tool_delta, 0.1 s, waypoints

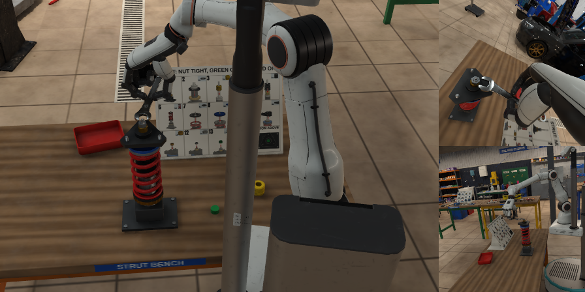R -170 827 1221, 4 100 -5, -99 4 14, 3, tips 25 48 155, 26 83 156, 9 62 95, -15 58 85, -31 57 77. Base. Camera 1861, 1 63 78, 100 -2 0

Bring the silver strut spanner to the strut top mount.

R509499500500500501497t500503498i501497498m500500501r501500501l500500500 B500500500
